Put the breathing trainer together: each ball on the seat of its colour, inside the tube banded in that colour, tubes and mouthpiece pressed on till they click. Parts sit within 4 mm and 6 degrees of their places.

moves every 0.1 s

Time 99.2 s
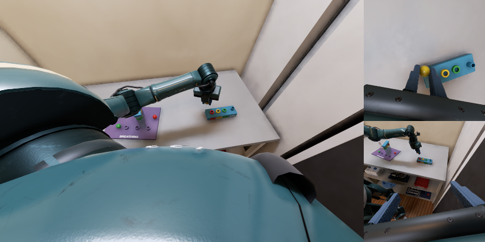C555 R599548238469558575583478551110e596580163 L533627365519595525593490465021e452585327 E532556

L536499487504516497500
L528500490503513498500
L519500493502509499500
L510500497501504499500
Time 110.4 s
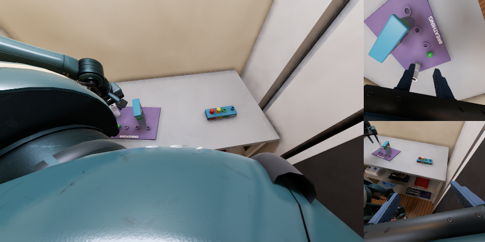C555 R599548238469558575583478551110e596580163 L426612338484597518430501429040e386511298 E532556

L484534498503513504500
L494525500502509503500
L499513500
L500505500
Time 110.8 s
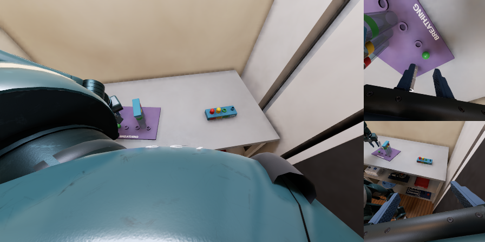C555 R599548238469558575583478551110e596580163 L422623338483596523421500439040e386516302 E532556

hold
hold
L500511500
L500523500
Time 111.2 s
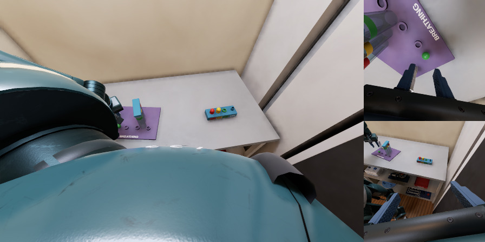C555 R599548238469558575583478551110e596580163 L422625338482596523421500439040e386517302 E532556

L499531501
L498532502
L498526503
L498517503500501501474
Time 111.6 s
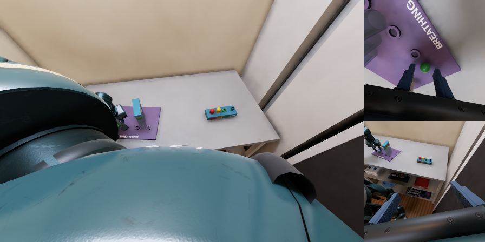C555 R599548238469558575583478551110e596580163 L421638339482596523421500439040e386527307 E532556

L499508502
L499503501501500500500
hold
hold
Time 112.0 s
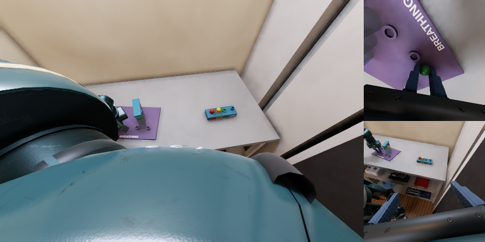C555 R599548238469558575583478551110e596580163 L421640339482595524421500439021e387529307 E532556

hold
L501489499499499500500
L501475499499498499490
L501461499498495497500
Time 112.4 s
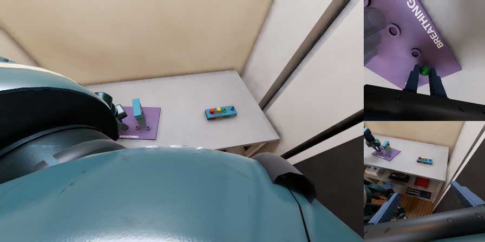C555 R599548238469558575583478551110e596580163 L421635339482596523421500438021e386525306 E532556

L502452498496492496500e497461479
L505447498496490495500
L511447498496490494500
L524455498496490494500
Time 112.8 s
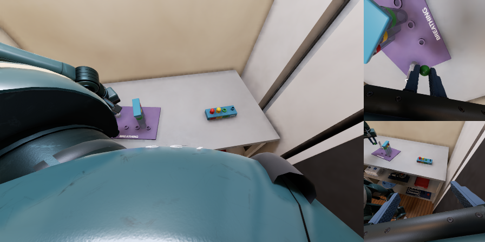C555 R599548238469558575583478551110e596580163 L423613338487598516430502428021e386509297 E532556

L540466499496490494500
L551481500496490494500
L556493501496490494500
L558502501497490494500
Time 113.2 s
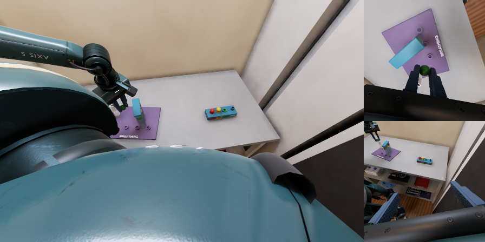C555 R599548238469558575583478551110e596580163 L443603338493599509441503419021e386517302 E532556

L558506501497490494500
L558509502498489494500
L558510504498489493500e530570531
L558511505499490493500e537561527
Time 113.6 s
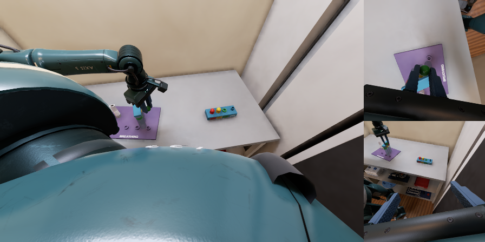C555 R599548238469558575583478551110e596580163 L467607339501600504456504411021e394547316 E532556

L558511506499491493500e542552524
L557512507499490493500
L557512509499490493500
L556512511500490493500
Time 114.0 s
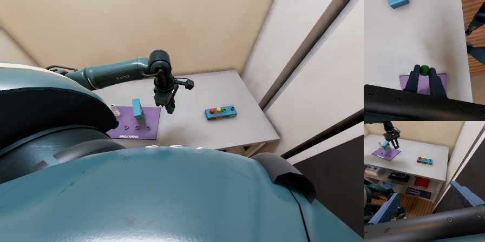C555 R599548238469558575583478551110e596580163 L491612342511599503470506405021e412567325 E532556

L556512512500490493500
L555512514500490493500
L555512515500490493500
L554513517501490492500
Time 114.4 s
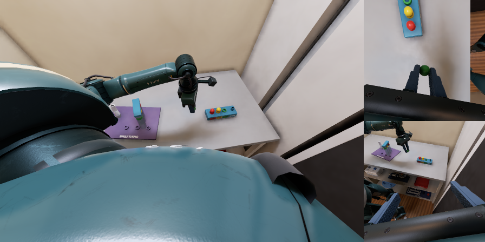C555 R599548238469558575583478551110e596580163 L515617347519598504485507401021e432577329 E532556

L554513518502490492500
L554513519502490493500
L553513519502490493500
L552513519502490493500
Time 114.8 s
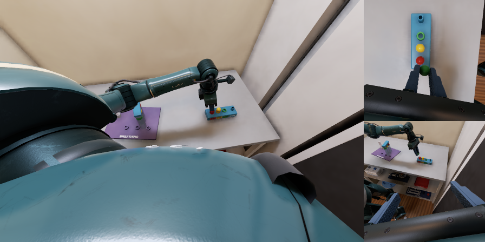C555 R599548238469558575583478551110e596580163 L538622355528596509500509400021e451581329 E532556

L548512518502490493500
L537509515502492494500
L525506511502495496500
L512503507
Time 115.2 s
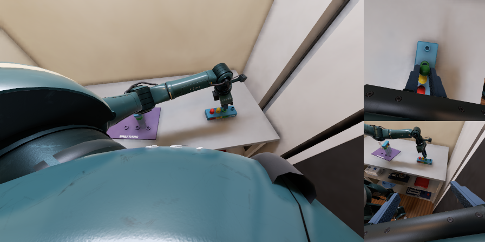C555 R599548238469558575583478551110e596580163 L554626361534593514512510401021e465582328 E532556

hold
L500500501500500499500
hold
L499502500
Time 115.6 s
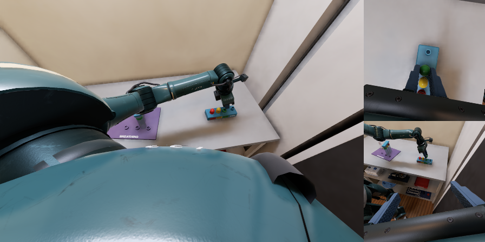C555 R599548238469558575583478551110e596580163 L555626361535593514513510401021e466582328 E532556

L499509499
L499515499
L500517499
L500514500500500500515
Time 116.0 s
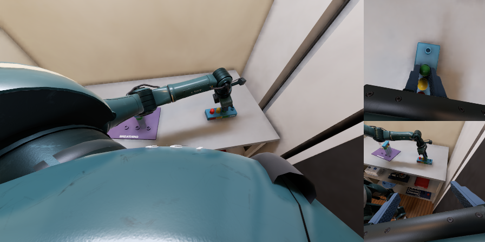C555 R599548238469558575583478551110e596580163 L555631361535593514513510401021e465583327 E532556

L500509500500500500511
hold
L500501500
hold
hold
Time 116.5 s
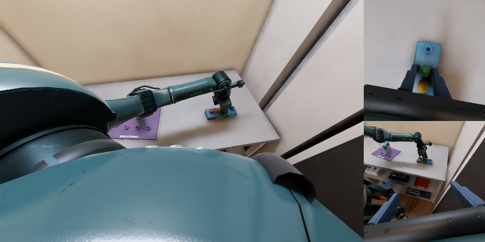C555 R599548238469558575583478551110e596580163 L555634361534593514513510401032e466584326 E532556

hold
hold
L497490499500502500500
L492481498500504500500
L478479497499509501500e478497506
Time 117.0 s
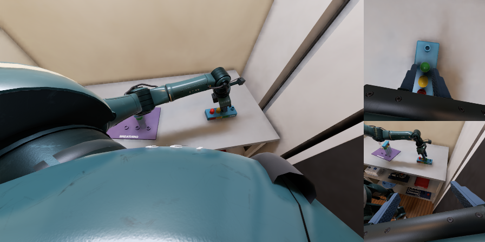C555 R599548238469558575583478551110e596580163 L552629360535593513509510401032e464583327 E532556

L463484495498515502522
L454487494498518503500
L452488494499518503500
L452489494499519502500
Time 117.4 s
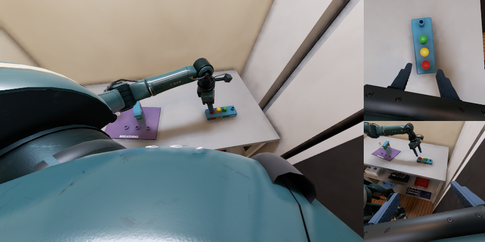C555 R599548238469558575583478551110e596580163 L534623358534594503483509402054e448581330 E532556

L451489494498519503500
L451489494498519503500
L452489494499519503500
L451489494499519503500
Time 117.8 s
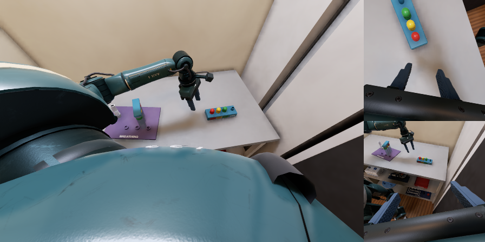C555 R599548238469558575583478551110e596580163 L513618355529595493457507410054e430575330 E532556

L451489494499518503500
L451489495499518503500
L451489495499519503500
L451488495500519503500
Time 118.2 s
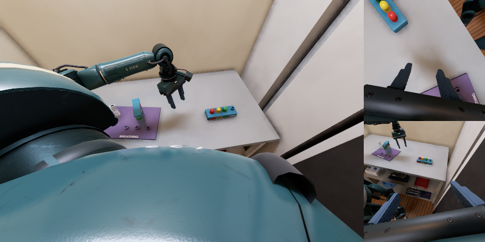C555 R599548238469558575583478551110e596580163 L493613353523596486434505425054e415567327 E532556

L451489495500518503500
L451489494500518503500
L452489495500518502500
L451489496500519502500
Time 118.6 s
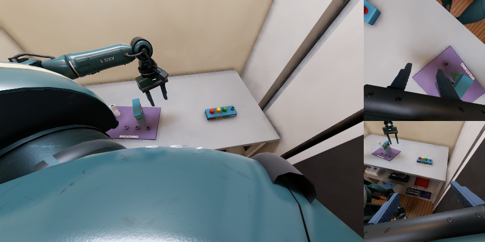C555 R599548238469558575583478551110e596580163 L472609351515597482416503445054e401555322 E532556

L451489496501519503500
L453489496501518503500
L457490496501516502500
L466492497501512501500
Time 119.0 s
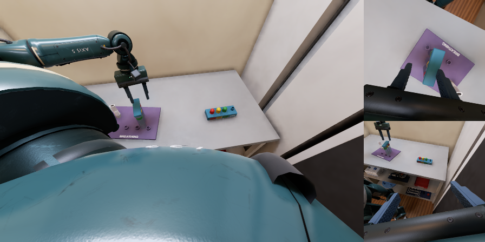C555 R599548238469558575583478551110e596580163 L453604350507598482405501468054e391541314 E532556

L477495498501509501500
L489497499500505501500
hold
hold
L500500500
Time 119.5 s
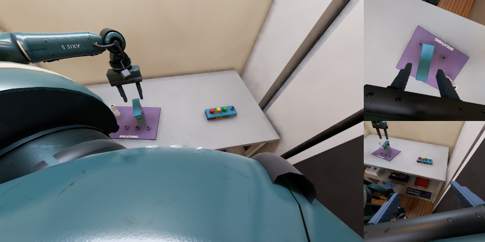C555 R599548238469558575583478551110e596580163 L449603349505598482403500474054e389535311 E532556

L500502499
L501511496
L501521493500499500500
L501527494
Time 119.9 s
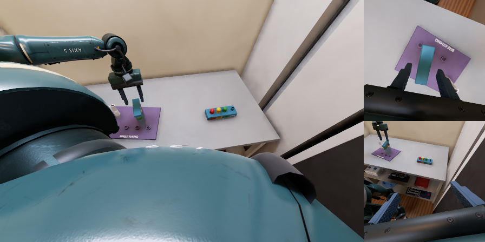C555 R599548238469558575583478551110e596580163 L449608348505598482404500473054e389536312 E532556

L501528496
L501524499
L500517499500500501460
L500509500500500500460
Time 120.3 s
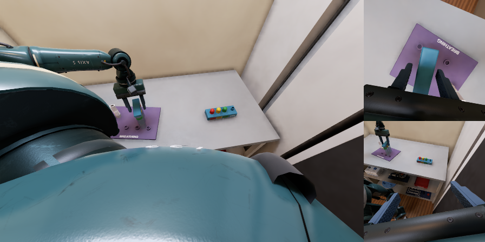C555 R599548238469558575583478551110e596580163 L449617347505598481404500473048e390540313 E532556

L500504500500500500460
L499501500500500500461
hold
hold
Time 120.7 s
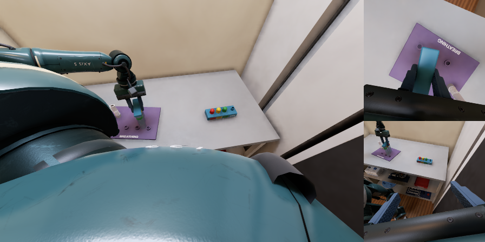C555 R599548238469558575583478551110e596580163 L449618347506598481404500473031e390540313 E532556

L500500500
L500499500
L501490500500498500500
L505482501500495500500
L518482505501490500500
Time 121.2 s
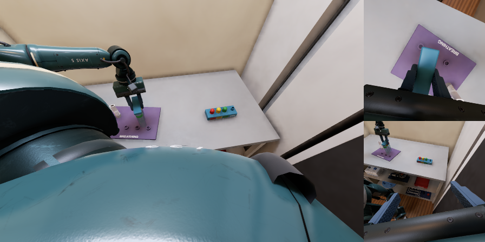C555 R599548238469558575583478551110e596580163 L451614347506598482405500468031e390539313 E532556

L533489508500485500500
L540494510500482500500
L540495511500481500500
L540495511501481500500
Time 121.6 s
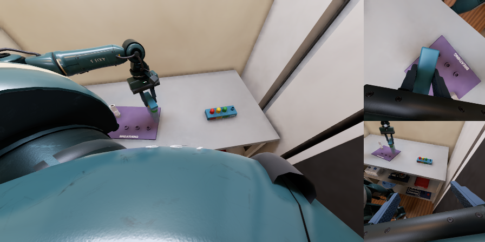C555 R599548238469558575583478551110e596580163 L467611351511598484417500444031e397550318 E532556

L541495511501481500500
L541495511500481500500
L541496510500481500500
L540496510501481500500
